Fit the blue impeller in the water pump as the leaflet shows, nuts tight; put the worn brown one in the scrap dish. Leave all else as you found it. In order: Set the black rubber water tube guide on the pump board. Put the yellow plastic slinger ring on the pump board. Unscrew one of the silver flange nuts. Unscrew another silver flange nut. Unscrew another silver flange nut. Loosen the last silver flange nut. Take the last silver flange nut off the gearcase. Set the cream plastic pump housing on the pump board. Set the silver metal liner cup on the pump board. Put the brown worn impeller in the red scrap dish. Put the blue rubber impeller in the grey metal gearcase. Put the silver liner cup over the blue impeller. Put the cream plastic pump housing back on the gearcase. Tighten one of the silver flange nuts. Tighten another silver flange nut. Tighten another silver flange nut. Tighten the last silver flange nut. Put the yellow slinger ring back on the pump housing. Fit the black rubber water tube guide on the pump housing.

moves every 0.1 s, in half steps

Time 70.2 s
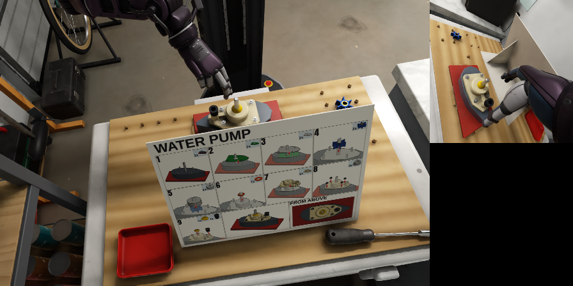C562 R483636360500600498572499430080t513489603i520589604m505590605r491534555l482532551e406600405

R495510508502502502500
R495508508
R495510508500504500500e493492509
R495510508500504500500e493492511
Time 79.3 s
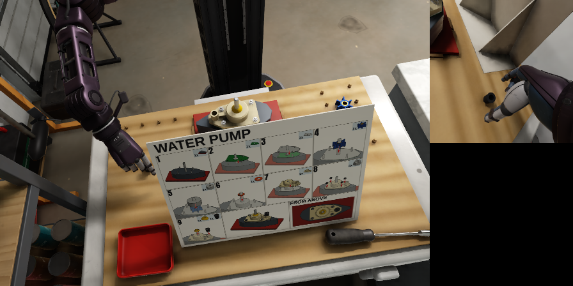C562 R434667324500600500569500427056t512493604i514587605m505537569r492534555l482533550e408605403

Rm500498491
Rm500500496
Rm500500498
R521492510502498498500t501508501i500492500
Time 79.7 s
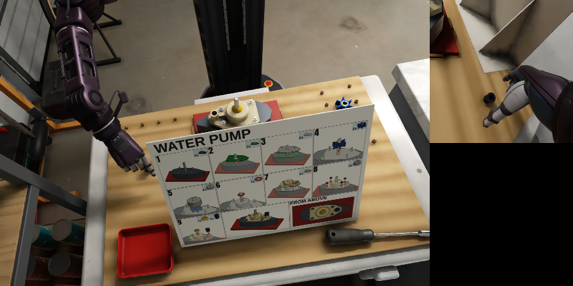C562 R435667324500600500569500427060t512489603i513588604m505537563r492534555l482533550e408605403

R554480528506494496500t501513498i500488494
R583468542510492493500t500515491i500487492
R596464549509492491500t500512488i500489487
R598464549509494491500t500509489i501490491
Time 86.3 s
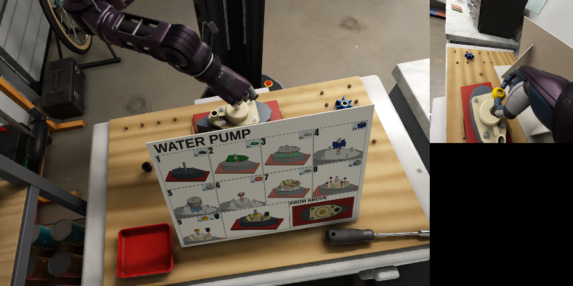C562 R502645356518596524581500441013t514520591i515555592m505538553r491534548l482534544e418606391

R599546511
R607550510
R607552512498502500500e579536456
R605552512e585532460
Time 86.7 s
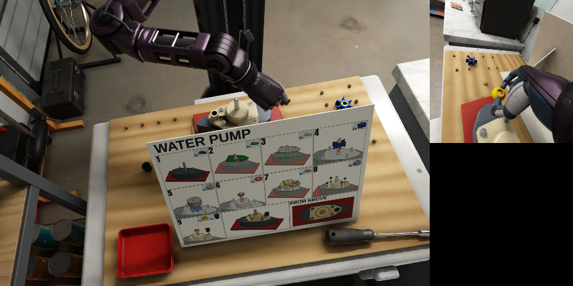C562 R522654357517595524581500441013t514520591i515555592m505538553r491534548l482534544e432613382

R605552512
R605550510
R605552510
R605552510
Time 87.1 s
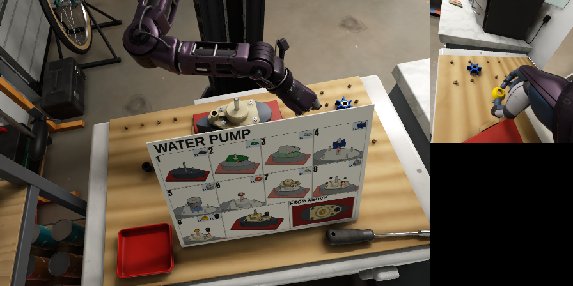C562 R542664359517596524580500440013t514520591i515555592m505538553r491534548l482534544e450620376

R599558511
R589562511
R561564508
R528558504
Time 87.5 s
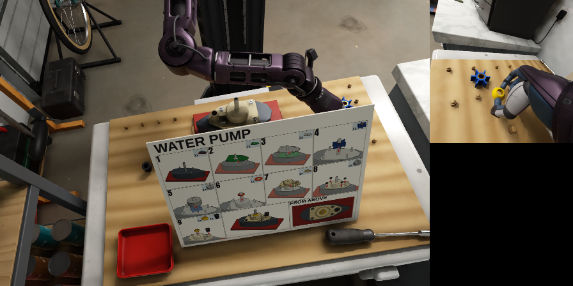C562 R559675361517596524580500441013t514520591i515555592m505538553r491534548l482534544e466628376

R506546502
R500532502
R500518502
hold
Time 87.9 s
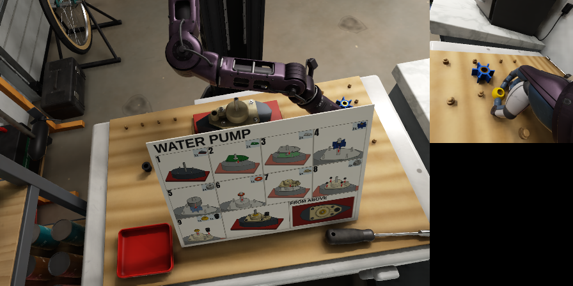C562 R560682361518596523580500440013t514520591i515555592m505538553r491534548l482534544e468631378

hold
Rt499503498i501494497r500501500
Rt500501500i500499500r500501500
Rt500498500i500502500r500499500
Rt500495500i500504500r500499500
Rt499492501i499509500m500500501r500499501l500500501
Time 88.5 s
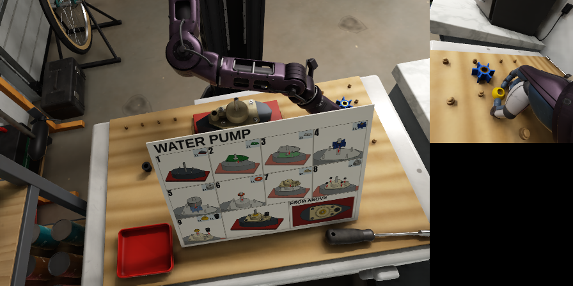C562 R560683361518596523580500440016t515519591i515557592m505538553r492534548l482534544e468631378

Rt498492501i498509500m500499505r500500503l500500502
Rt498493500i498508499m500500505l500499503
Rt498495499i498505499m500500505r500500506l501498503
R500498502t499499499i499502499m500500506r500500506l501499505
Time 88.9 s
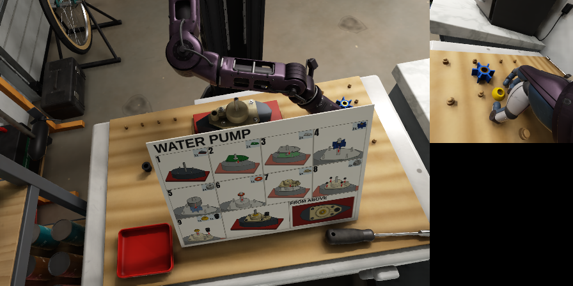C562 R560682361518596523580500440026t513513590i513566591m505537559r492534552l482533547e468631378

R500486502t500502500i501496500m500499504r500500504l500500503
R500468502t500506499i501492498m500499500r500500499l500501500
R500450502t501509499i502489498m500500497e495470486
R500448502t500500501i500501500m500500501r500500501l500500501
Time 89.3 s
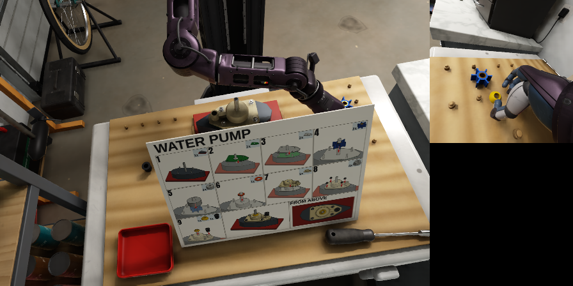C562 R559676360518596523580500440016t513519590i515558590m505537559r492534553l482534548e467629377

R500466502t500498501i499504502r500500502l500500501
hold
Rl500500501
hold
R500498502t501504500i501496500
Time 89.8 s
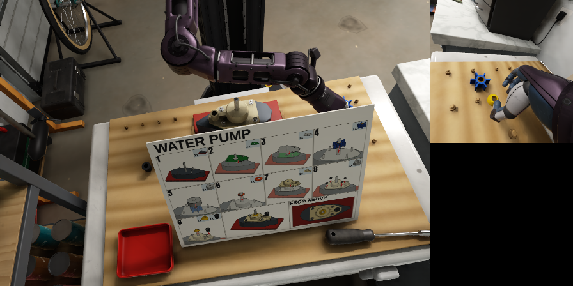C562 R559673360518596523580500440022t513516591i513563592m505536562r492534555l482533550e467626376

R473486484500494502500t501505500i501495500
R437472461500488502500i501495500
R410462444500482502500t500503500i500495500
R400462445502480502500t500502500i500495500
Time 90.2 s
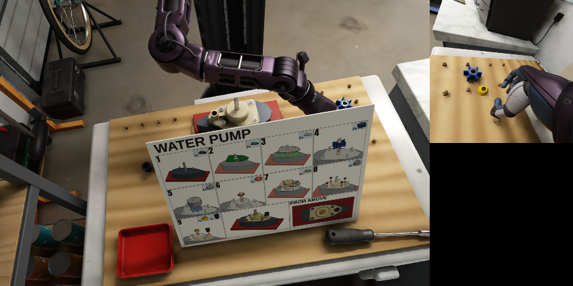C562 R549669354515596524584501446014t514520591i514558592m505536562r492534555l482533550e459622375

R396468454502480502500i500495500
R393478460502480502500t501502500i501495500
R389484466500480502500t501503500i501495500
R385486468500480504500t501504500i501495500
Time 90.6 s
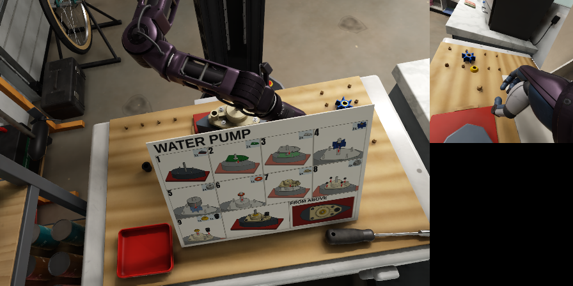C562 R528664346511596527590502457009t515523591i515552592m505536562r492534555l482533550e446618377

R384488472500478504500t500504500i500495500
R386488474502478504500t500504500i500495500
R384490482502478502500i501495500e451482520
R385490490502480502500t500503499i501495499
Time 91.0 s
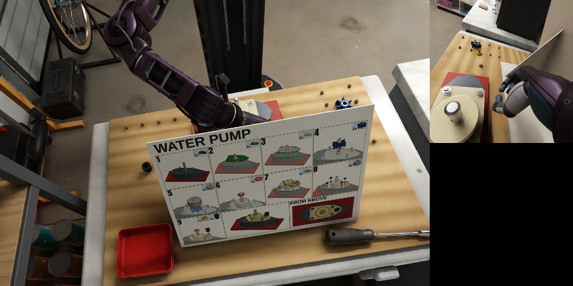C562 R506662341506596529595504470001t515527591i516546592m505536562r492534555l482533550e435615381

R390498502500480504500t500500499i500498499
R402506509500482504500t500503498i500496498m500500498r500500499l501500499
R435518517500488502500t500504500i500498500m500501500r500500501l501500500
R471526518m500500501r500500501
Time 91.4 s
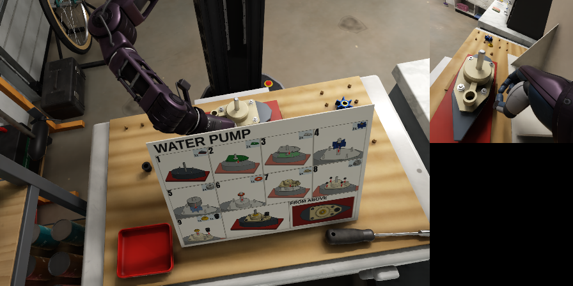C562 R487663342501596529598505481000t515530589i516542591m505536561r492534555l482533550e427614386

R495522514t500504501m500500501r500500501
Rt500504500
R502502502t500505500r500500499
Rt500500499i500499499
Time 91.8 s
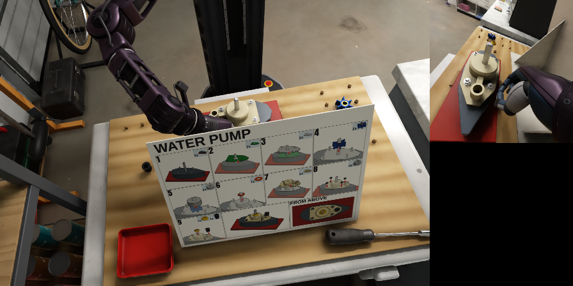C562 R486666343501596530598505482000t515534591i516543592m505536562r492534556l482533550e426615386

Rt500502499i500497498m500500499r500500498l500500499
R494498506i501496498m500500497r500500498l500500498
R473500516r500500497l500500498
R462500527m500500497l500500498
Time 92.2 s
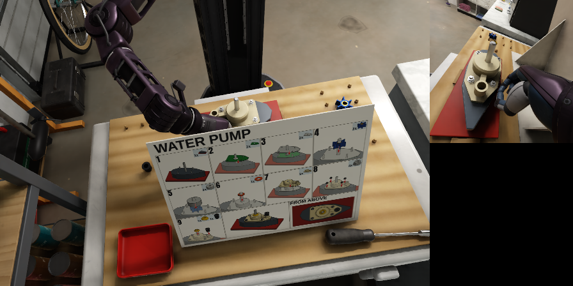C562 R483666345501596530598505482000t514533591i516542592m505537560r492534553l482533548e425614388

R472498532m500500498r500500498l500500498
R498498528m500500498r500501498
R517498515i500498498
R526500502
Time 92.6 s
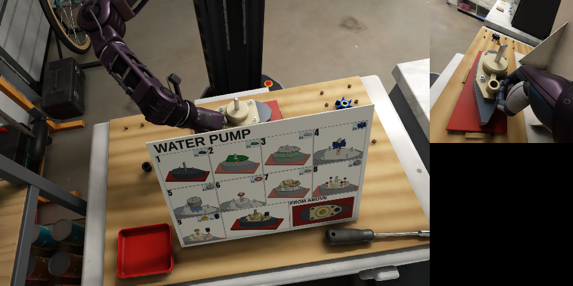C562 R481666349501596529598505481000t514532591i516540591m505537557r492534551l482533547e420613391

R530500498t500503498
R534502497i500500499
R538502501i500501499
R534504501
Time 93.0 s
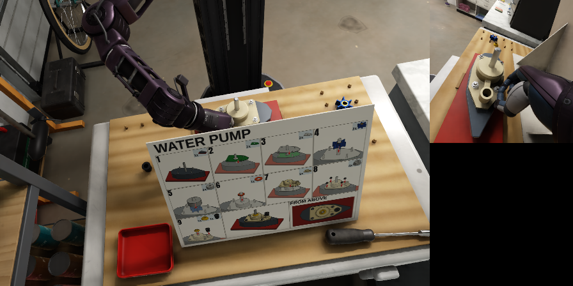C562 R486666347501596529598505481000t514532590i517540590m505536557r492535551l482533546e423614389

R530506502t500503499
R520504499
R495500488
R467498482
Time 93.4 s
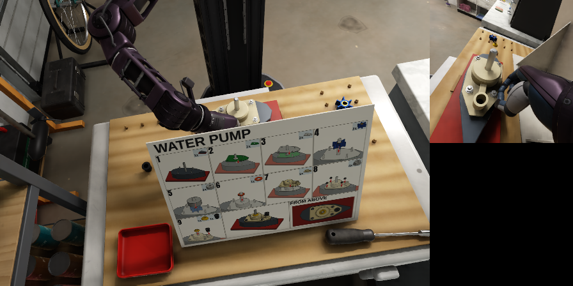C562 R488666345501595530598505482000t514533590i516542591m505536557r492535551l482533546e426615387

R448498496
R451500516
R474500530
R500498528
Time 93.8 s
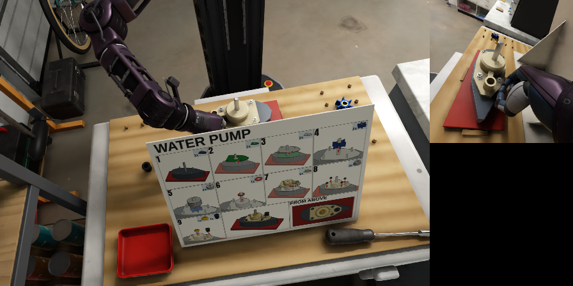C562 R481666348501596529598505482000t514533590i516542591m505536557r492535551l482533546e421614390

R517498517e498492498
R524500504
R530500498
R534500499
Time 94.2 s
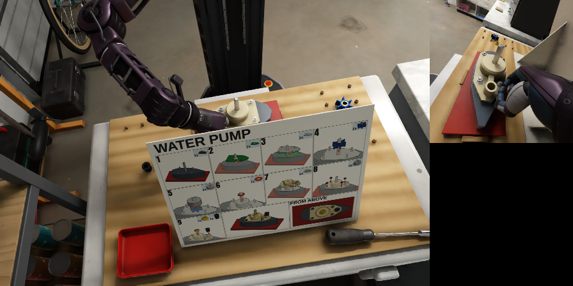C562 R483666348501596529598504481000t514531590i517540590m505536557r492535551l482533546e421613390

R538502501i500501500
R534504501
R532504502
R524504496
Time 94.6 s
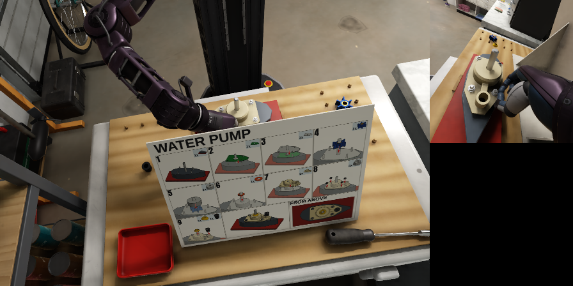C562 R489666346501595530598505482000t514532589i516542590m505536557r492535551l482533546e425614387

R497502486
R467500482
R446500496
R449500518
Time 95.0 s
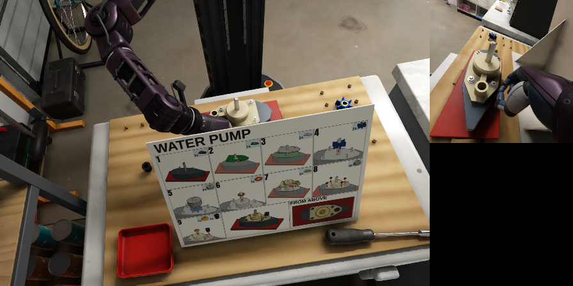C562 R483667345501595530598505482000t514533590i516542591m505536557r492535551l482533546e425614388

R474498530
R500498530
R517498517
R524500502
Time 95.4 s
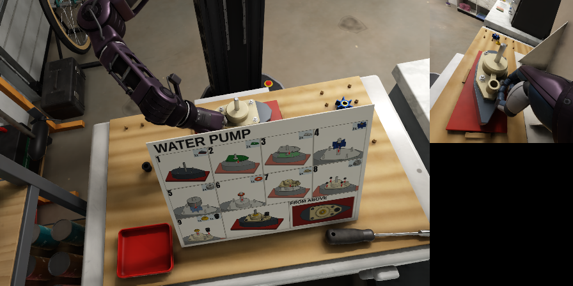C562 R481666349501596529598505481000t514532590i517541590m505536557r492535551l482533546e420613391

R530500498
R536500499t501502499i500501500
R538500501
R534502503
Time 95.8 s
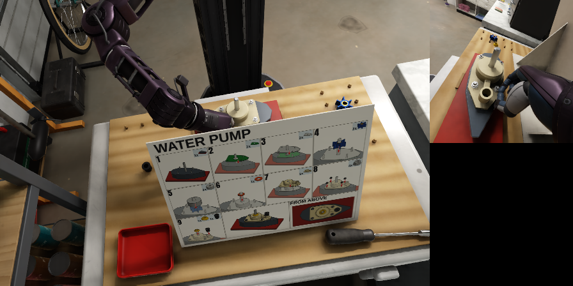C562 R487666347501596529598505481000t514532589i517541590m505536557r492535551l482533546e423614389

R530504502
R520504499
R497502486
R469498482
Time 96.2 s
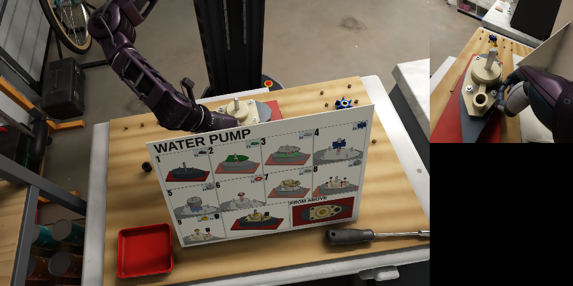C562 R488666345501595530598505482000t514532589i516542591m505536557r492535551l482533546e426615387

R448498496
R449498516
R472498530
R500498530
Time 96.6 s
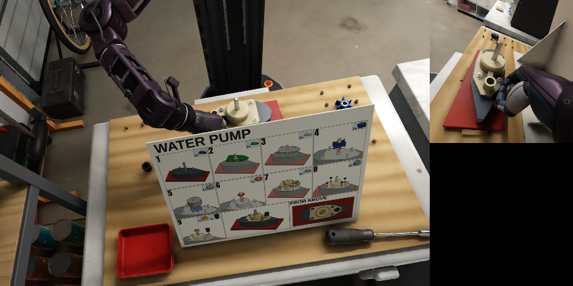C562 R480666348501596529598505482000t514532589i516542591m505536557r492535551l482533546e421614390

R517500517
R524500502
R530500498
R534500499e517498485
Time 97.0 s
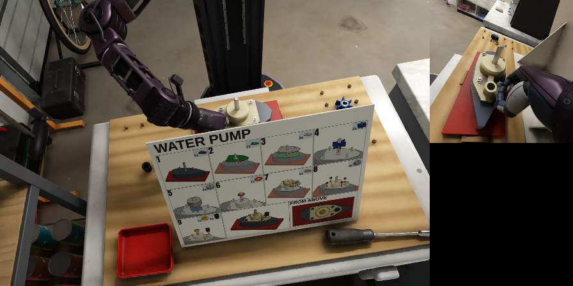C562 R483666348501596529598504481000t514531589i517540590m505536557r492535551l482533546e421614390

R538502501e519500485
R534504501
R532506500
R524504496
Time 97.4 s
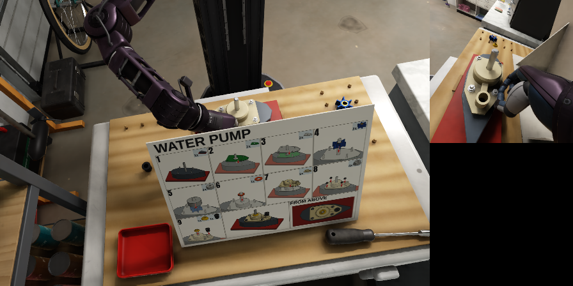C562 R489666346501595530598505482000t514532589i517541590m505536557r492535551l482533546e425614387

R497502486
R467498482
R446498496
R449498518
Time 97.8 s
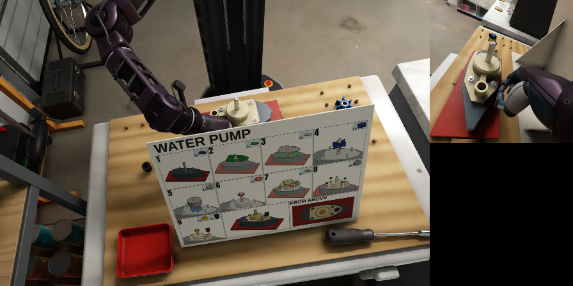C562 R483666345501595530598505482000t514532589i516542591m505536557r492535551l482533546e425614388

R474498530
R500498530t500502500
R517500517
R524500502
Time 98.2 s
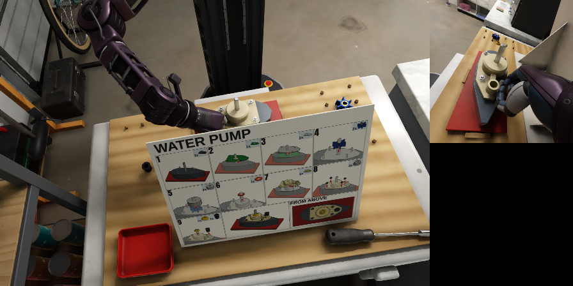C562 R481666349501596529598505481000t514532590i517541590m505536557r492535551l482533546e420613391

R530500498
R536500499t501503499
R538502501
R534504501
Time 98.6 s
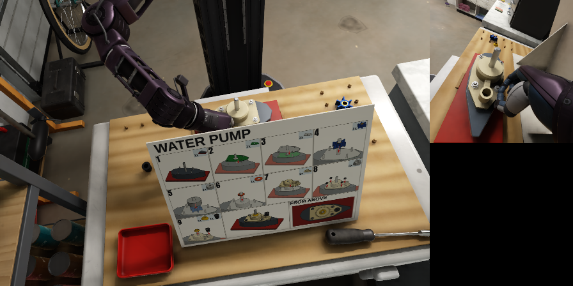C562 R486666347501596529598505481000t514531590i517540589m505536557r492535551l482533546e423614389

R532504502
R522504498
R499502488i500499500
R478500480t501505498i501496498m500501499r500500499l500501499
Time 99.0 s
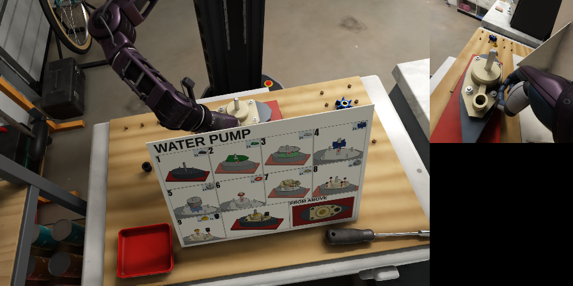C562 R489666345501595530598505482000t514533590i516542591m505536557r492535551l482533546e426615387

R479498482m500500498r500500498l500501498
R489498491m500500497
Ri500496498m500500498r500500498l500501498
Rt501505498m500500498r500501498
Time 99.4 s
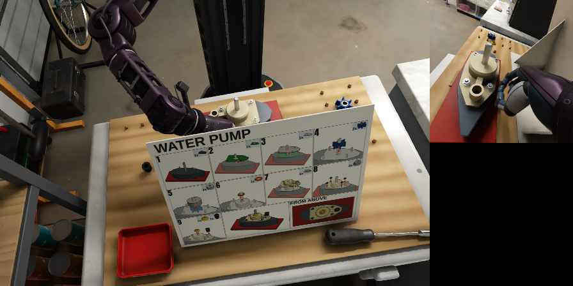C562 R486666343501595530598505482000t514534590i517541591m505537555r492535549l482535544e427615386

Rt501503499i499497499m500501498l500501498
Rt501502499i499499499m500501500r500501500l501500500
Ri500499499m500500502r500500501l501499501
Rt501502499r500500502l500499502
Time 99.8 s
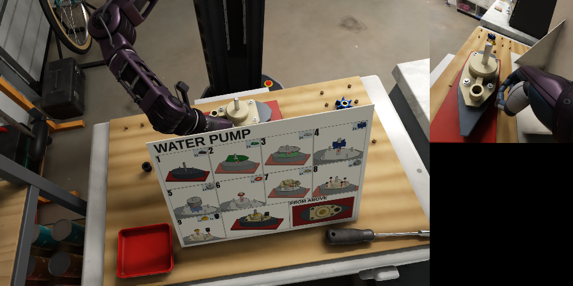C562 R486666343501595530598505482000t514533590i516542591m505537555r492535549l482535544e427615386

Rm500499502l500499502
R500498504m500500502r500500502
hold
Rt501501499
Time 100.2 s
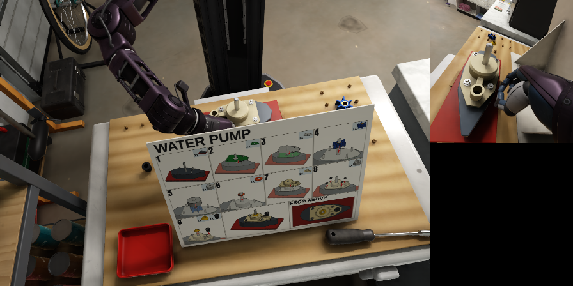C562 R486666343501595530598505482000t514533590i517542591m505537557r492535551l482534546e426615387

R500500502
hold
Rt500502499
R483498509
R461498521
R462498529
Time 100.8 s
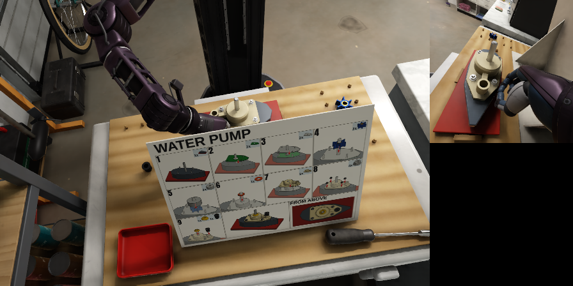C562 R481666345501596529598505482000t514533590i517542591m505537557r492535551l482534546e424614388

R484498533
R510498523
R523500508
R528500498
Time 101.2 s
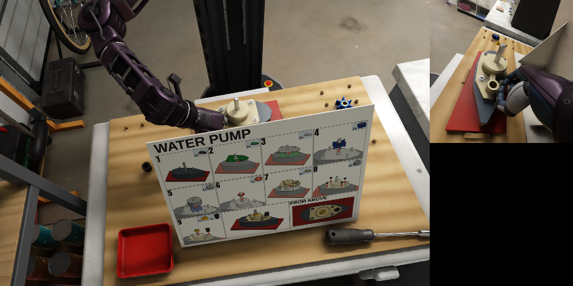C562 R482666348501596529598505481000t514532590i517540590m505537557r492535551l482534546e420614391

R532502498
R536502499t501503499
R538504501i500502500e519502485
R532506500
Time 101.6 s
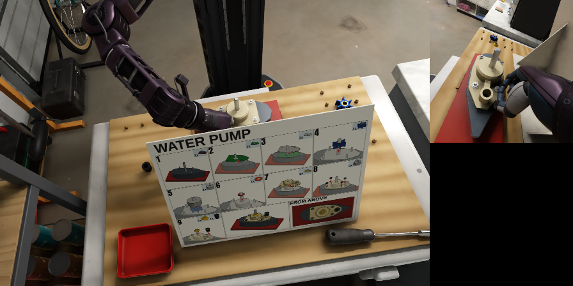C562 R486665347501596529598505481000t514530589i517539589m505537557r492535551l482534546e423614389

R532506498
R516504493
R485500483i500499500
R453498487t501505498i501496498m500500499r500500499
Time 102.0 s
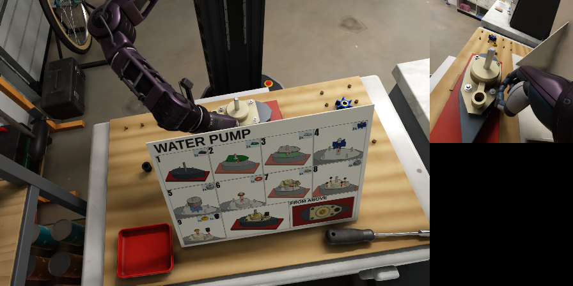C562 R487666344501595530598505482000t514533590i517542590m505537557r492535551l482534546e426615387

R442500506m500500498r499500498l500501499
R460498525i500496498l500501498
R488498533m500500498r500500498
R512498523t501505498i498496498m500500498r500501498
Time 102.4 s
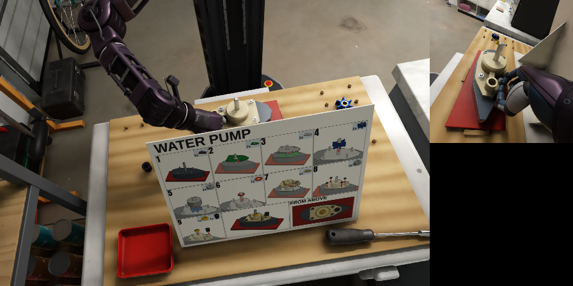C562 R481666348501596529598505482000t514533589i518542591m505537555r491535549l482535544e421613391

R523498508t501503499i499497499m500500498l500500499
R528500498t501502500i500499500m500500499r500501500
R532502498t501502499i500500499m500500502r500499501l500499501
R536502499r500499502l501499502
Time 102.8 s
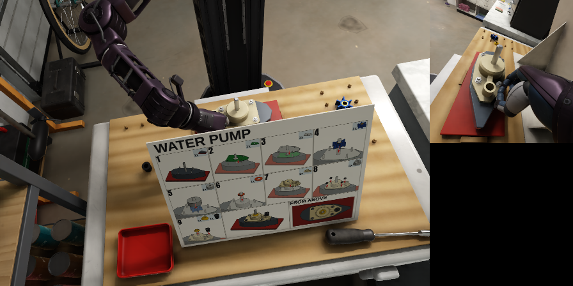C562 R484666347502596529598504481000t514532590i517540591m505537554r492536548l482534544e422614390

R538502503500498502500m500500503r500499502
R534502501i501501500
R528502502r500500501l500500501
R508502493
